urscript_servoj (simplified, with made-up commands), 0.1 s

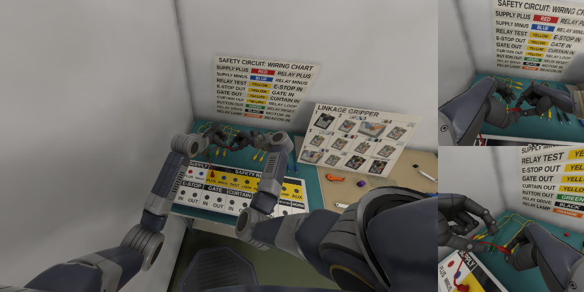R joints -28 27 61 86 28 -82 -16, 544 -163 120, 3 68 -73, 100 -5 0, 1, tips 15 36 124, 16 59 126, 7 45 63, -10 42 56, -22 42 51. L joints -17 28 -15 85 17 -59 44, 535 -123 179, -3 -66 -75, -100 4 0, 24, tips 15 -27 124, 24 -66 125, 6 -66 125, -10 -40 66, -22 -39 59. Torso joints 703. Base. Head -11 52. Camera 108 -15 708, 61 -12 -78, -19 -98 0
right: servoj([-0.4812, 0.4626, 1.0630, 1.4942, 0.4967, -1.4328, -0.2846])
right: rq_move(252)
right: set_thumb([0.015, 0.036, 0.124])
right: set_index([0.016, 0.059, 0.126])
right: set_middle([0.007, 0.045, 0.063])
right: set_ring([-0.010, 0.042, 0.056])
right: set_little([-0.022, 0.042, 0.051])
left: servoj([-0.2907, 0.4826, -0.2705, 1.4805, 0.2974, -1.0316, 0.7747])
left: rq_move(191)
left: set_thumb([0.015, -0.027, 0.124])
left: set_index([0.024, -0.066, 0.125])
left: set_middle([0.006, -0.066, 0.125])
left: set_ring([-0.010, -0.040, 0.066])
left: set_little([-0.022, -0.039, 0.059])
set_torso([0.703])
set_base([0.000, 0.000, 0.0000])
set_head([-0.1920, 0.8990])

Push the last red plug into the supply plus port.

right: rq_move(253)
right: set_thumb([0.016, 0.045, 0.121])
right: set_index([0.017, 0.049, 0.123])
right: set_middle([0.007, 0.045, 0.062])
right: set_ring([-0.011, 0.042, 0.056])
right: set_little([-0.021, 0.041, 0.051])
left: servoj([-0.2878, 0.4677, -0.2620, 1.4228, 0.3276, -0.9470, 0.7531])
left: set_thumb([0.015, -0.027, 0.125])
left: set_middle([0.006, -0.067, 0.125])
left: set_little([-0.021, -0.039, 0.059])
set_base([0.000, 0.000, 0.0002])
set_head([-0.1904, 0.8981])
